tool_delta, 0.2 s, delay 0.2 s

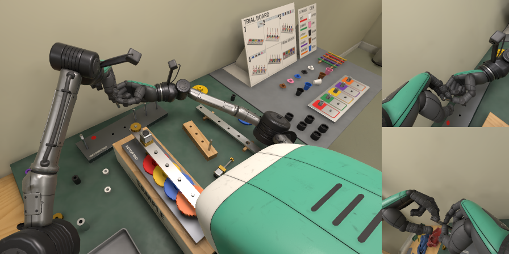R -194 442 472, -60 0 -80, -80 0 60, 0, tips 18 37 106, 19 54 108, 6 44 64, -10 42 57, -21 41 52. L -189 407 470, 8 99 13, 28 10 -95, 16, tips 15 -25 124, 21 -56 125, 4 -56 126, -9 -33 67, -20 -34 61. Base. Camera 621, 6 75 66, 100 -8 0

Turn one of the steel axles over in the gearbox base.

R500500500t500503499i501497498m500500500r500500500l500500500 L500500500500500500494t498495501i501501500m500500500r500500500l501500500 B500500500
